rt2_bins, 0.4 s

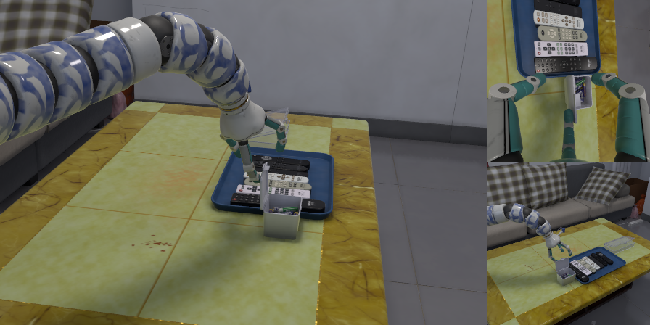R 835 -540 145, 45 -27 -85, -50 -87 1, 80, tips 0 -48 146, 41 24 147, -42 24 147. Camera -333 -673 594, 92 13 -36, 15 -99 4

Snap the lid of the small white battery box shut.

0 142 98 120 136 142 129 112 128 128 128 128 128 128 128 128 128
